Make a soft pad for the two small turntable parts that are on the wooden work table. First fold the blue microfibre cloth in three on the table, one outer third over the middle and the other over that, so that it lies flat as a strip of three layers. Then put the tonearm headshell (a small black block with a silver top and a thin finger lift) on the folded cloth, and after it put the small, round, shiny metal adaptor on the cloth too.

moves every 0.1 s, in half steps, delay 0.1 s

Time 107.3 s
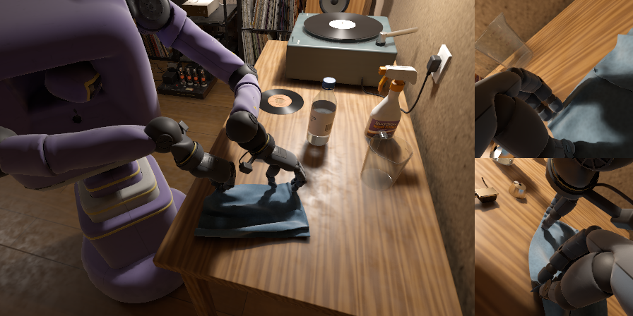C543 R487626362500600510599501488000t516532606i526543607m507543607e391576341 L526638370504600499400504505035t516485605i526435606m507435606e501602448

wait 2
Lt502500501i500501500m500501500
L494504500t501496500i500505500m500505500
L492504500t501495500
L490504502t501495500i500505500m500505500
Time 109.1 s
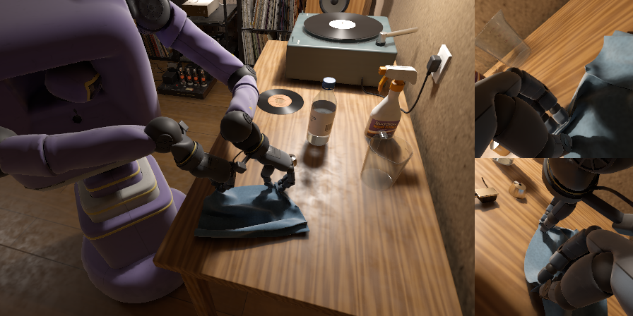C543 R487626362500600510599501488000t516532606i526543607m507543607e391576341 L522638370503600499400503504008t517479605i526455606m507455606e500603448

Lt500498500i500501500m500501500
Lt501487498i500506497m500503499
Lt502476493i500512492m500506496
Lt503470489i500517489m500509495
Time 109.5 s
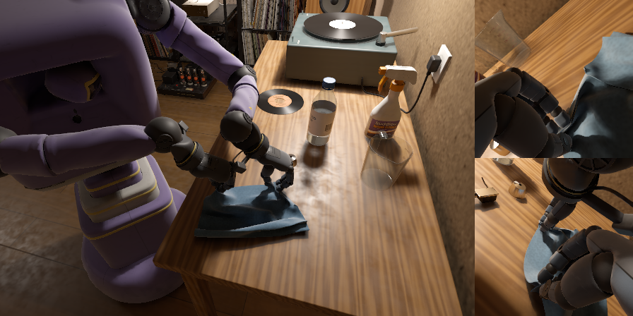C543 R487626362500600510599501488000t516532606i526543607m507543607e391576341 L522638370503600499400503505000t517475605i526459605m507459605e500604448

Lm500509495
Lt503474489i500517489
Lt503474489m500510495
Li500518489
Lt503473488
Li500519488m500511495
L500496500502500500500
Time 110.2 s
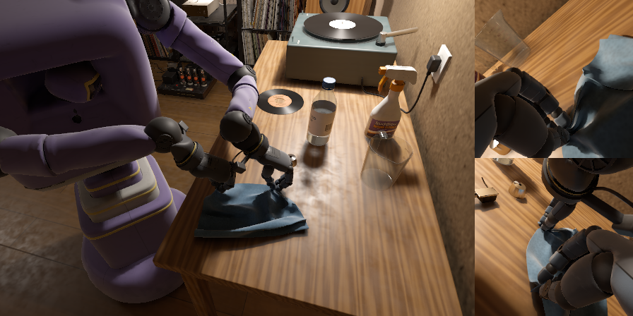C543 R487626362500600510599501488000t516532606i526543607m507543607e391576341 L522638370503600499400503505000t517472605i526460606m507460606e500604448

L502486496t504472488
L508472486506500502500t504471488
L514460478510502504500
R496494500 L517460470518504504500t504471487
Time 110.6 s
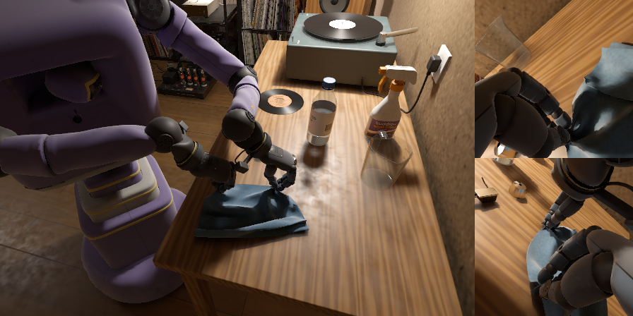C543 R487626362500600510599501488000t516532606i526543607m507543607e391576341 L524634367502600504400501505000t517472605i526460606m507460606e501602443

R498492500 L517462464522506502500t504471487
R498488488506504500500 L511470460524508502500
R495484470514510500500 L501478456524508502500
R493486452518514502500e492486480 L495484452526508502500
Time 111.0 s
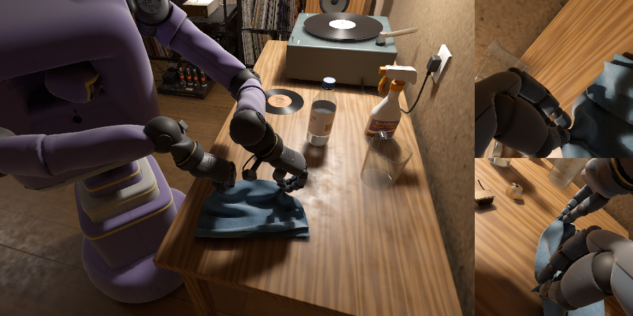C543 R487624359500599515599502484000t516532606i526543607m507543607e390576340 L527628359501598521401498510000t517472605i526460606m507460606e502598427

R495488446520516502500e494484482 L493486448528508502500
R495494444520516502500e496490488 L495494444528508500500
R493504444520516504500e496500496 L495502442526506500500
R493514446516512504500e502502504 L493514446520506502500
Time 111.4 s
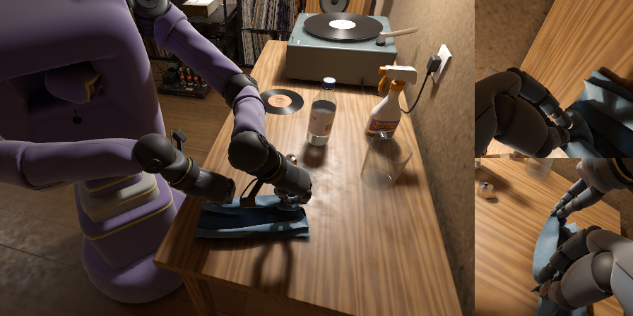C543 R487624347501596529596507474000t516532606i526543607m507543607e389574336 L526627347502591541401495514000t517472605i526460606m507460606e498592409

R495522452510508502500 L493522450514504502500
R497522464504504500500 L495524462508502500500
R496520476 L496520474
R494512488 L498512488
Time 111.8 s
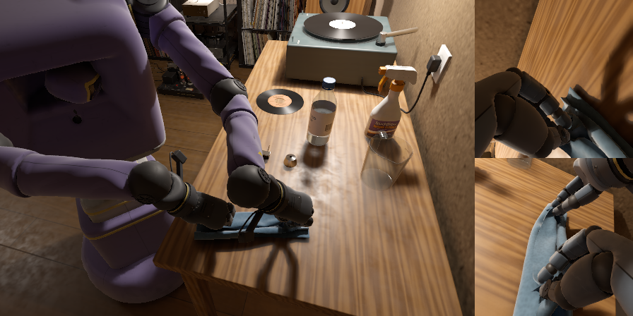C543 R486629339501594534595510471000t516533606i526543607m507543607e390575339 L526632339502588548402493516000t517472605i526461606m507460606e491588398

hold
R496498500
L496498502
hold
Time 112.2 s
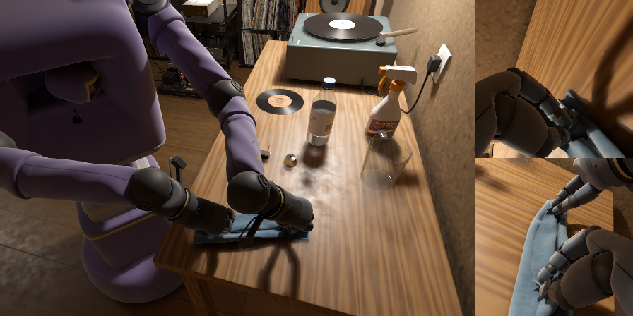C543 R486630338501594534595509470000t516533606i526543607m507543607e390576339 L526633338502588548402494516000t517472605i526461606m507461606e491589397

hold
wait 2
R494494504 L498496504
hold
hold
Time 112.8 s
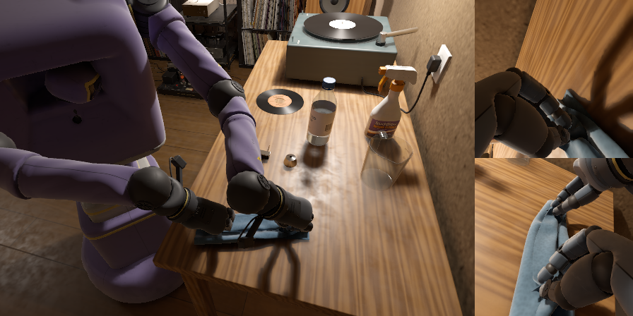C543 R486629339501594534595509470000t516533606i526543607m507543607e390576338 L526633339502588548402494516000t517472605i526461606m507461606e491589397

hold
hold
hold
hold
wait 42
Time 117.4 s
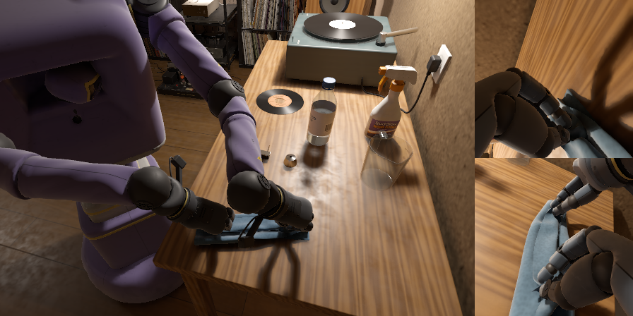C543 R486629339501594534595509470000t516533606i526543607m507543607e390576338 L526633339502588548402494516000t517472605i526461606m507461606e491589397

hold
hold
hold
hold
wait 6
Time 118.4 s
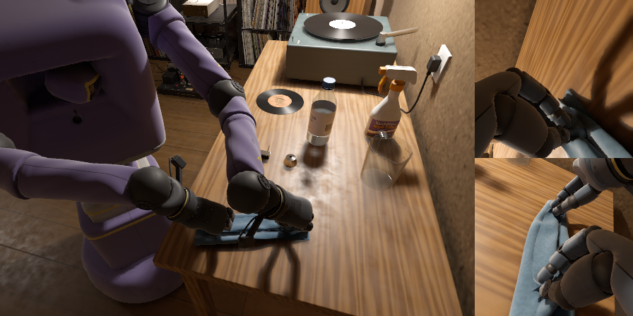C543 R486629339501594534595509470000t516533606i526543607m507543607e390576338 L526633339502588548402494516000t517472605i526461606m507461606e491589397

hold
hold
hold
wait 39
R494494502 L500492502500506504500
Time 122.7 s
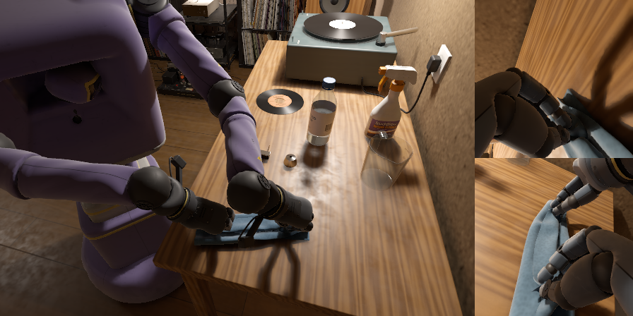C543 R486629339501594534595509470000t516533606i526543607m507543607e390576338 L526633339502588548402494516000t517472605i526461606m507461606e491589397

R494490504 L500488504500514506500
R494488504500498498500 L502484506500518508500
R494488506 L502484506500520510500
R492490506502498500500 L502484506498520510500
